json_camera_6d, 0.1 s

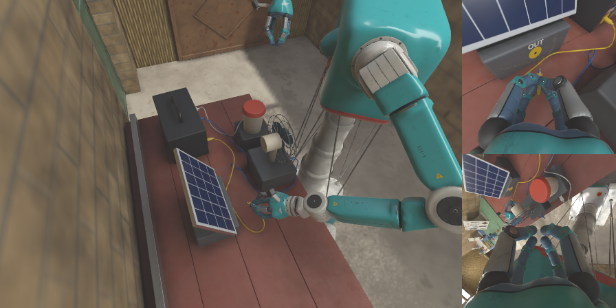R 150 -380 853, -12 92 36, 91 -5 42, 13, tips 0 -14 123, 13 0 123, 0 13 123, -14 0 123. L 78 168 840, -79 9 61, -19 -98 -10, 2, tips 0 3 120, 6 0 123, 0 -13 121, -13 0 121. Base. Camera 848, -1 -60 -80
{"right": {"position": [0.150, -0.380, 0.853], "rotation": [-0.402, -0.379, 0.833, 0.908, -0.047, 0.417], "gripper": 0.013, "thumb": [0.000, -0.014, 0.123], "index": [0.013, 0.000, 0.123], "middle": [0.000, 0.013, 0.123], "ring": [-0.014, 0.000, 0.123]}, "left": {"position": [0.078, 0.168, 0.840], "rotation": [-0.583, 0.194, -0.789, -0.187, -0.977, -0.102], "gripper": 0.002, "thumb": [0.000, 0.003, 0.120], "index": [0.006, 0.000, 0.123], "middle": [0.000, -0.013, 0.121], "ring": [-0.013, 0.000, 0.121]}, "base": [0.000, 0.000, 0.000]}

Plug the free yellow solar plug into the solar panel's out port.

{"right": {"position": [0.150, -0.380, 0.853], "rotation": [-0.402, -0.379, 0.833, 0.908, -0.048, 0.417], "gripper": 0.013, "thumb": [0.000, -0.013, 0.123], "index": [0.012, 0.000, 0.123], "middle": [0.000, 0.013, 0.123], "ring": [-0.014, 0.000, 0.123]}, "left": {"position": [0.061, 0.163, 0.848], "rotation": [-0.438, 0.398, -0.806, -0.431, -0.880, -0.200], "gripper": 0.000, "thumb": [0.000, -0.015, 0.107], "index": [-0.024, 0.000, 0.097], "middle": [0.000, 0.013, 0.102], "ring": [0.013, 0.000, 0.102]}, "base": [0.000, 0.000, 0.000]}
